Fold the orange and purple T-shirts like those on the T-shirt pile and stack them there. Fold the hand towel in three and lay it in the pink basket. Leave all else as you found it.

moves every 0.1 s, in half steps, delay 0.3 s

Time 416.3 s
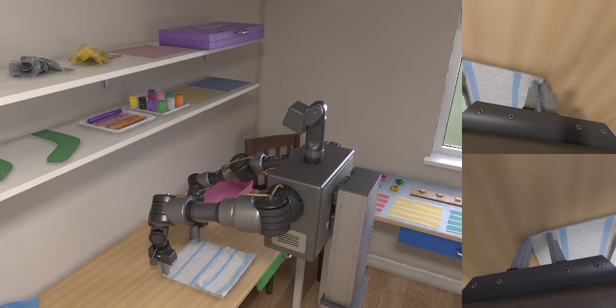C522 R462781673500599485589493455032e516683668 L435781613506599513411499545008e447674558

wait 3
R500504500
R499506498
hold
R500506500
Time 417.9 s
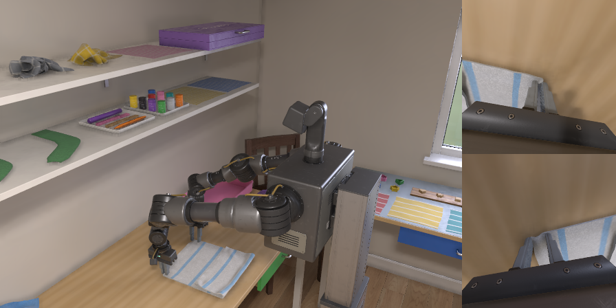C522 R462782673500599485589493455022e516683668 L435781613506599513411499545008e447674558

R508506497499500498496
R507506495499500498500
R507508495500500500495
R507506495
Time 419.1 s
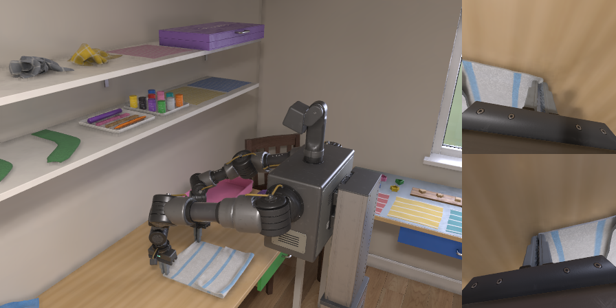C522 R464782672500599485589493455004e518682673 L435781613506599513411499545008e447674558

R505496497503500508500 L505500497
R508488497503500508500 L508492494
R509482496502500506500 L513484494
R511478492 L511478492500500500495
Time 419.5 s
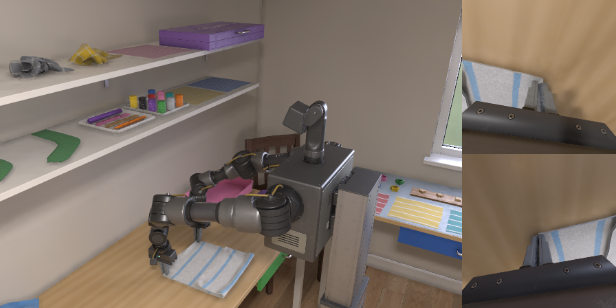C522 R465782671498599486589495455004e520681677 L435781612507599513411501545008e447673558

R513476491501500502500 L511478492
R513476494501500502500 L513478494501500502500
R512478496 L513478494
R510484497 L513482494
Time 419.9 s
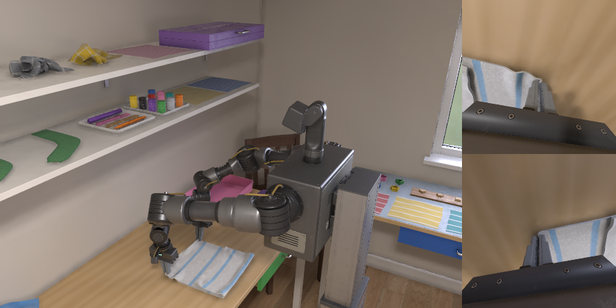C522 R467778670495599487589499455003e524678685 L437778611507599512411501545007e446670555

R509488496 L509486496
R505494497501500502500 L505492497
hold
hold
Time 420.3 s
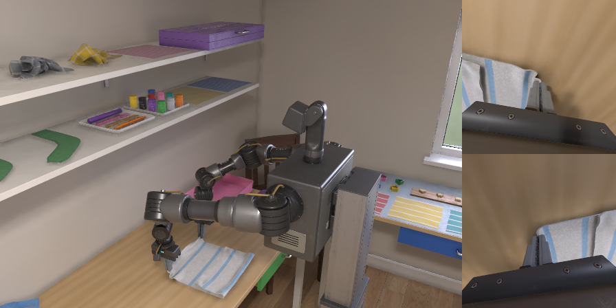C522 R469774669494599487589499455003e526675688 L440774610506599513411500545002e444667552

hold
R508492494 L508492497
R516482488 L517484490
R525466487 L527470483
R528458485 L537464479
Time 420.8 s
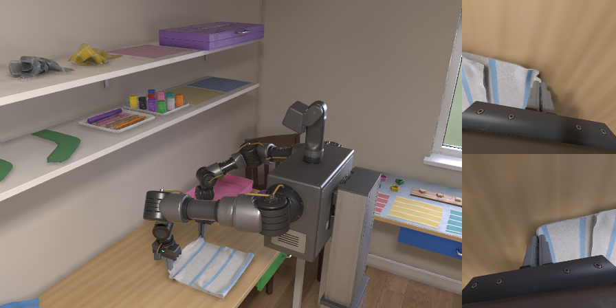C522 R469773669494599488589500455003e527675690 L440773610506599513411500545002e444667552

R533454484 L538458481e489466478
R533454481 L539458482e492466481
R534456483 L537456483e493466483
R535458480e508486514 L538458485e494468485
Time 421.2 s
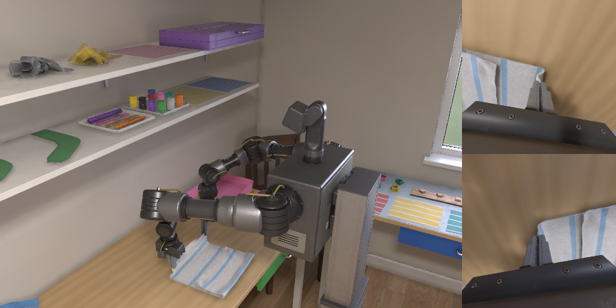C522 R475767666493599488589501455003e531671695 L446767606506599513411500545002e441661547

R536460482e518474522 L539458482
R538460481e517474520 L538458481
R539460482 L539458479
R539460482 L539460482
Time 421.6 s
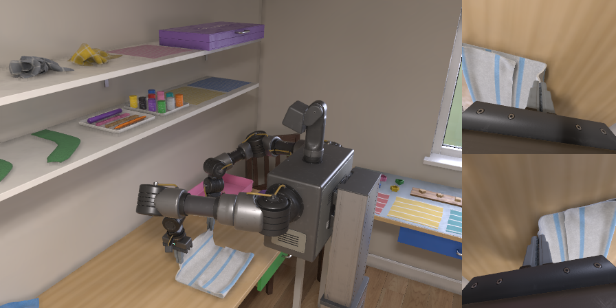C522 R481757662494599488589500455003e535665700 L454758603506599513411500545002e440654543

R542472480 L542470480
R543484477 L544484476
R543500477 L544500476
R543514477 L545516478
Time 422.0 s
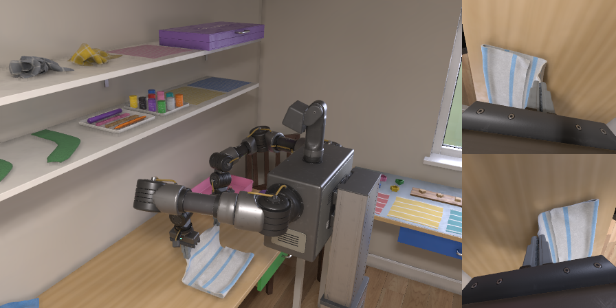C522 R489750658493599488589501455003e538662704 L462750599506599513411500545002e439649540

R545526478 L544528479e501522509
R548534478 L544534479e503524510
R547536479 L542534480
R545536478 L544536479
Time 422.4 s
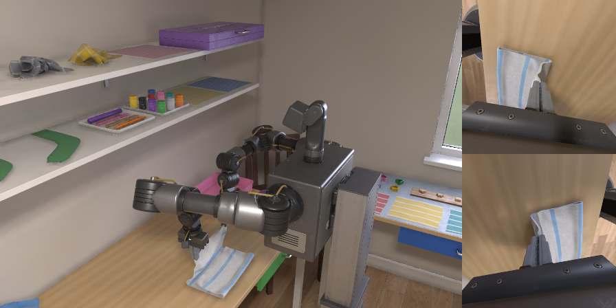C522 R498750654493599488589500455003e541664706 L471751594506599513411500545002e439652540

R542536480 L544536479
R540538481 L544538479
R540540481e506526498 L541538478
R541542478e505528497 L541538478
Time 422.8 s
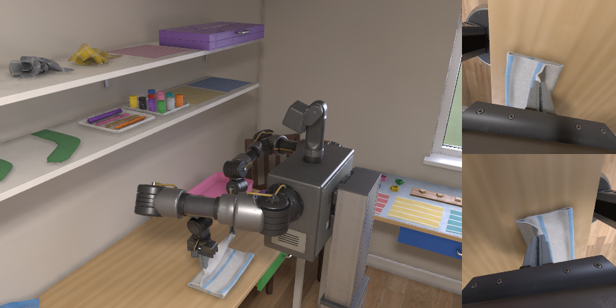C522 R508758649494599488589500455003e543671706 L480758590506599513411500545002e440659542

R541538478e508536494 L539538479
R539536479e511538495 L539536479
R534530486 L534532483
R525522490 L525524490
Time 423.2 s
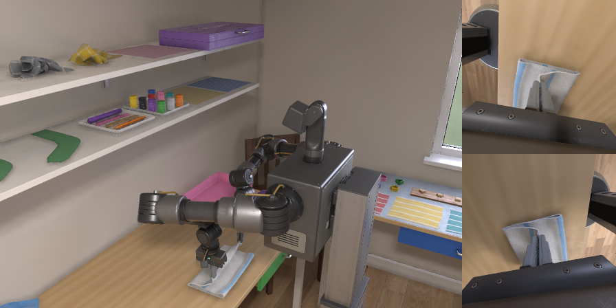C522 R516766645494599488589500455003e545677705 L488766586506599513411500545002e441667544

R514512495 L513514494
hold
L502500499
hold
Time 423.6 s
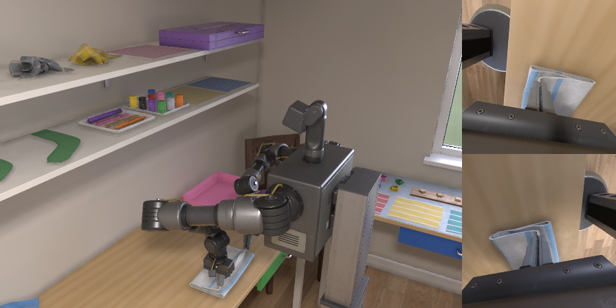C522 R522771642494599488589500455003e546682705 L494772583506599513411500545002e443673546

L500500500
hold
hold
R502498499
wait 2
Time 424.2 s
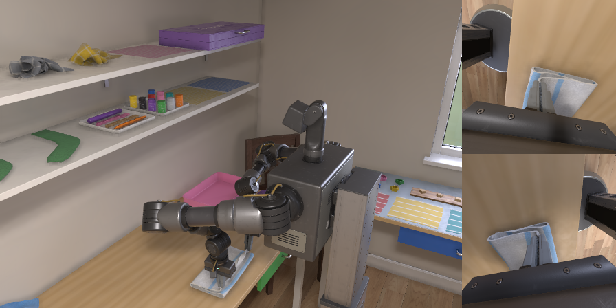C522 R522772642494599488589500455003e546682705 L494772582506599513411500545002e443674546

hold
R500504500 L502504499
R502510499 L505508497
R503516498 L507514495
R506520498 L508516494
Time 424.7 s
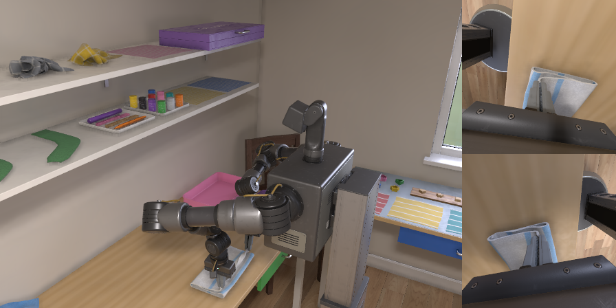C522 R522772642494599488589500455003e546682705 L494772582506599513411500545002e443674545

R504520499 L505514494
R504516499 L504510495
R502508499
hold
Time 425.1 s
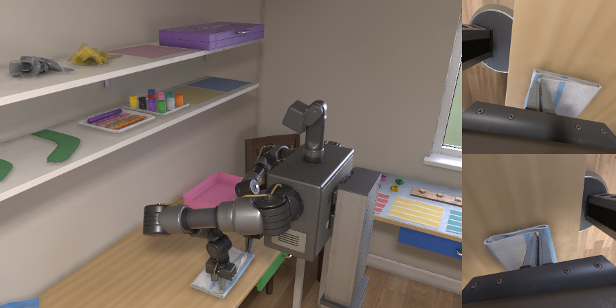C522 R523776642494599488589500455003e548685704 L496776581506599513411500545002e444677545

L500500500
R500500500
hold
R503500498500500500518 L502498499500500500520
R508498494 L504498499
R513498494500500500536 L507496500500500500538
R516496491 L508496497
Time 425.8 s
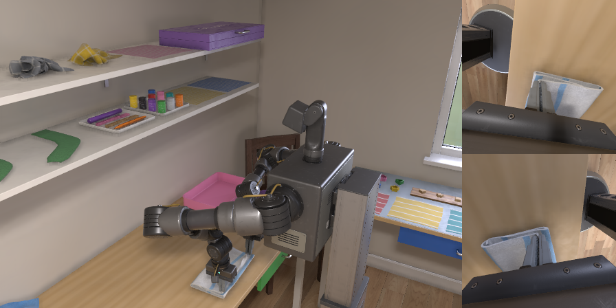C522 R524776642494599488589500455003e548686704 L496776581506599513411500545002e444678545

R514494492500500500512 L506494498500500500517
R508492494 L504492499
R501488494 L504486502
R498484494 L503482505e500480517
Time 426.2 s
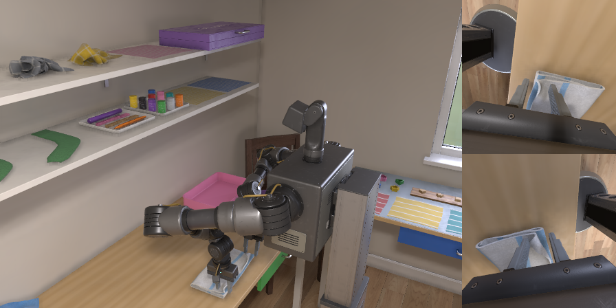C522 R526776640494599488589500455043e548687704 L497775581506599513411500545044e444677546

R495480493 L500478507
R495478493 L499476506
R495480493 L498482504
hold
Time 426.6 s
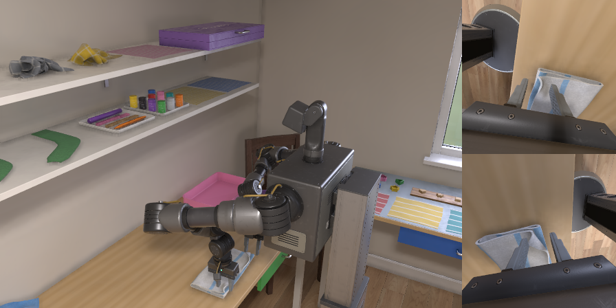C522 R526773639494599488589500455043e546685704 L498772581506599513411500545044e444674548

L500498500
hold
hold
hold
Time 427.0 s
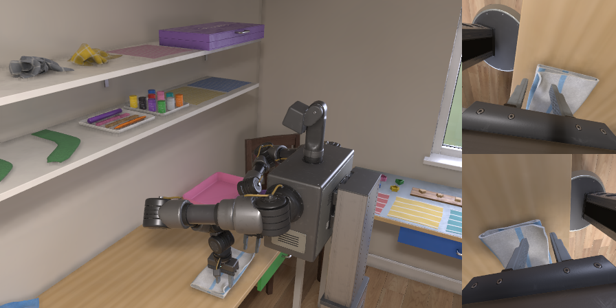C522 R526770638494599488589500455043e544683703 L497769582506599513411500545044e443672549

R500506500501500502505 L498508501501500504505
R500514500503500505500 L497514502502500506504
R500522500504500509500 L495522503504500509500
R497526500505500511500 L495526506506500508500
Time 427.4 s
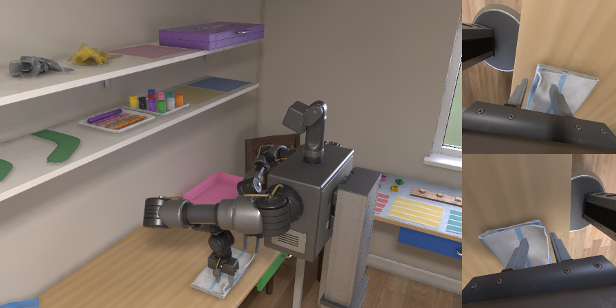C522 R526770638493599488589501455044e545684703 L497770582506599513411499545044e444672549

R499530498 L495532503505500507500
R498530497502500503500 L496532501503500505500
R497526500502500503500 L497526500
R497518500 L500518500
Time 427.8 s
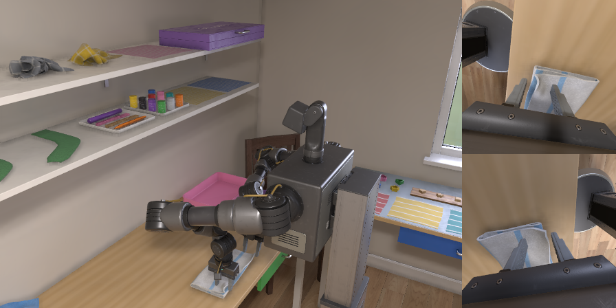C522 R525776638488599491589507455048e546688702 L496775583500599516411493545048e445677550

R499510498
hold
L499500498
R500500500
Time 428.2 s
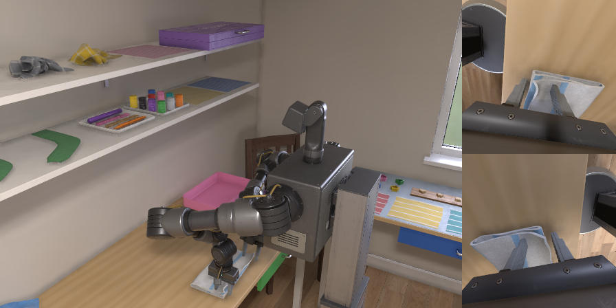C522 R525780638486599492589509455048e547692701 L496779583499599517411492545048e446681548

hold
L500502500
R500502500
L501504502
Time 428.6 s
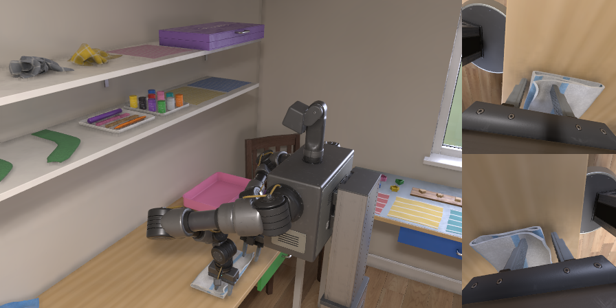C522 R525780638486599492589509455048e547692701 L496779583499599517411492545048e446681548

R500502500 L501504502
R500502500 L500504500
R500504500 L500504500
R497504500500500500491 L498504501498500501492
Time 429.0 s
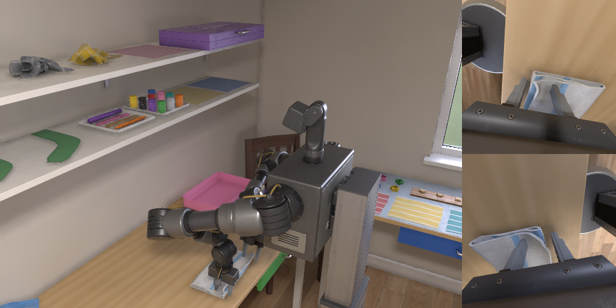C522 R525780638486599492589509455048e547692701 L496780583499599517411492545048e446682548

R496502501 L497502502
R494500502500500500489 L493500505500500500484
R493502505 L493500505
R495502503499498498490 L494502502500500500490
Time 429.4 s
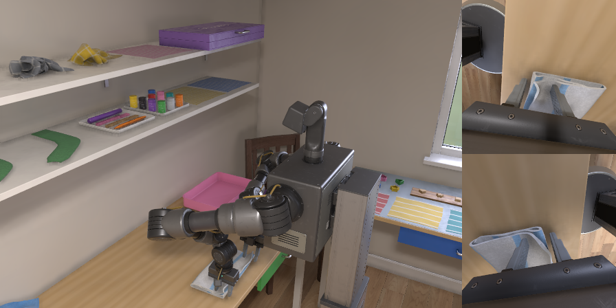C522 R524780638486599492589509455040e547692701 L496780583498599516411491545048e446682549

R492502503499500498490 L492502503
R494502502500500500492 L492502503500500500490
R492504503 L492502503500500500490
R493504505500500500492 L492504503500500500494
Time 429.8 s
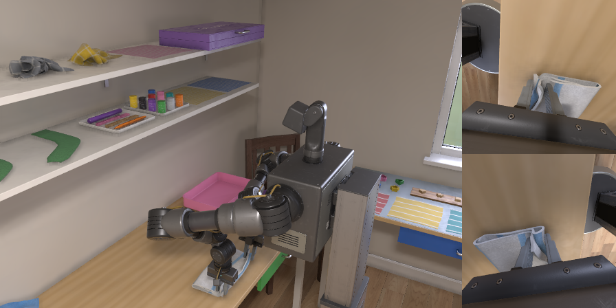C522 R523780639486599492589509455022e547692701 L494780584498599516411491545024e446682548

R493502505 L491504504
R492504506500500500493 L491504504500500500495
R491504504500500500493 L491504504500500500495
R492504503500500500495
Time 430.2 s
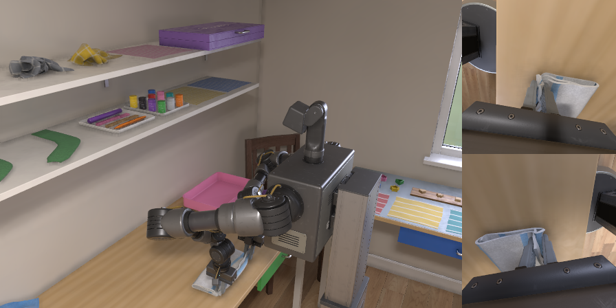C522 R522780639486599492589509455013e547691701 L493780585498599517411491545011e445681547

R495504503500500500495 L494504502
hold
hold
hold
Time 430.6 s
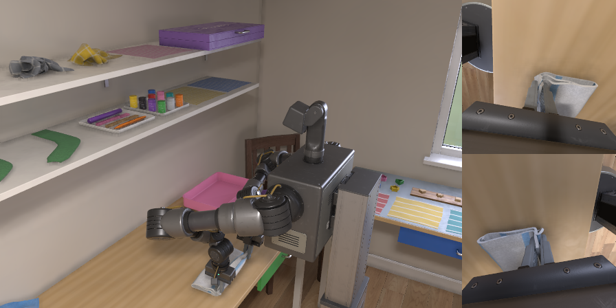C522 R521780639486599492589509456007e547691701 L492780585498599517411491545008e445681547

hold
R492492506498502501500 L490496503501500502500
R483482510498500504500 L483486507504500502500
R472468515499500508500 L474472511507500503500
R467458519500500510500 L467462516509500506500
R463452521504500512500 L461456518509500509500
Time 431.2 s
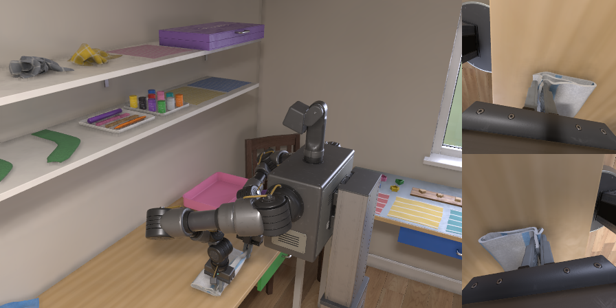C522 R519778640485598491589510455007e548690703 L491779586498598518411490545007e444679546

R463454521505500514500 L462454519506500513500
R461456521506500513500 L462454519506500513500
R460456519506500513500 L462454522508500514500
R458454517508500514500 L461454521506500515500e498456514
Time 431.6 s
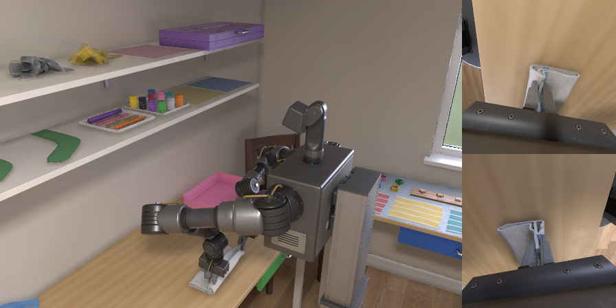C522 R511769645476597493588519456007e548684705 L482769590491597524412481544007e442672544

R458452517508500514500 L460456516506500515500e498452514
R460452519508500514500 L460456516508500514500
R461452521508500514500 L460456519508500514500
R468460518506500513500 L466462517506500513500
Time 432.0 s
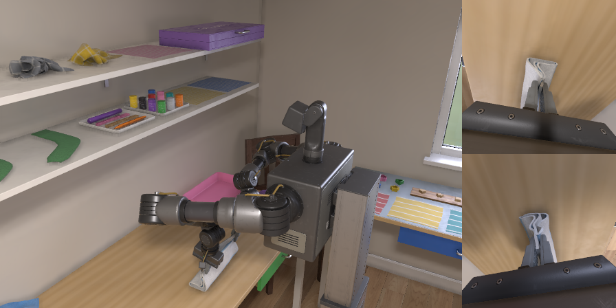C522 R504760648468595497586528457007e546677706 L475761594483595528414472543007e441663546

R476472512504500509500 L474470511504500509500
R489486508 L487482506502500506500
R495494503502502503500
Re494492499 L500500500
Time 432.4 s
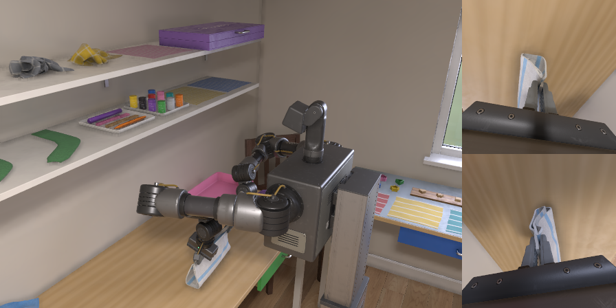C522 R497752652460592500583536459007e545672707 L469753597476592532417463542007e441656545

hold
L499500498
hold
hold
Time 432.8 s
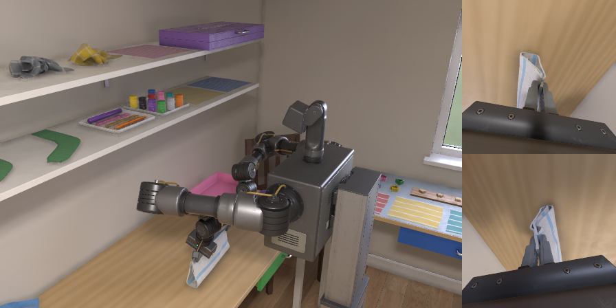C522 R496751652459591502583538458007e544670707 L468752597475591532417462542007e441656546

hold
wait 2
R492486506500498507500 L491488504506502505500
R481472511500496514500 L483472510510502510500
R470456516502494523500 L473456514516504516500
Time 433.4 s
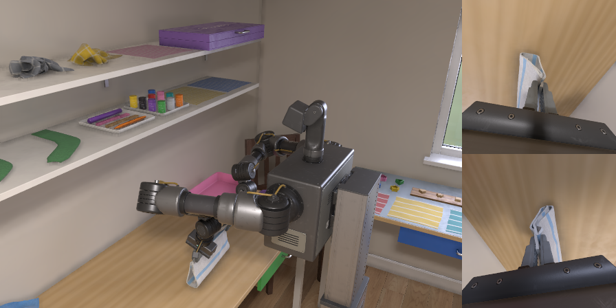C522 R496751652459591502583538458007e544670707 L468752597475591532417462542007e441656546

R463446521504494529500 L466446517521506519500
R459438522503494532500 L458440517523506523500
R460436519505494531500 L457440516523506523500e490488448
R458438520505494531500 L458442517522506524500e491490453
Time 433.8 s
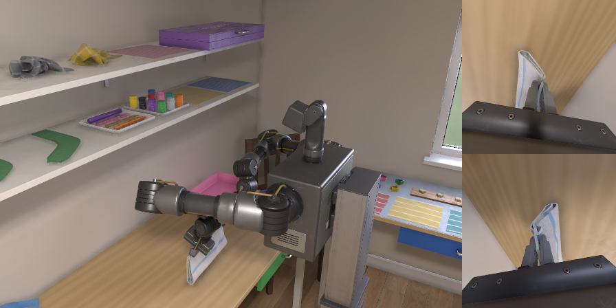C522 R491744655447585501578550462007e550669711 L463744600468585542423451540007e439653541

R457440523506496530500 L460442519519504523500
R456444524511498529500 L457442523516502526500
R455446522512500528500 L455442522514500527500
R453446524512500528500 L455444522514500527500
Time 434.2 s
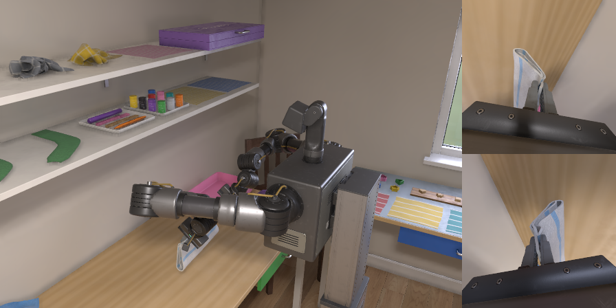C522 R482731659430572501567566466007e559669716 L454732604457571555433434534007e438650532

R454446525512500528500e527512507 L456446521513500525500
R463454521512500524500e522512504 L463456517511500522500
R473464514510500517500e514512502 L470466514510500517500
R486480508e510514500 L483482507
